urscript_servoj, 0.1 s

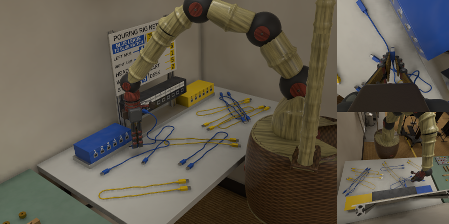R joints -7 35 26 81 0 38 -36, 665 78 62, 0 0 -100, 68 -74 0, 14. Torso joints 252. Base. Camera -66 1212 864, 40 -80 -44, -90 -42 -6
servoj([-0.1211, 0.6068, 0.4459, 1.4169, -0.0006, 0.6642, -0.6216])
rq_move(229)
set_torso([0.252])
set_base([0.000, 0.000, 0.0000])

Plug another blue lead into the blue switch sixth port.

servoj([-0.1131, 0.6127, 0.4405, 1.4059, -0.0012, 0.6770, -0.4620])
rq_move(240)
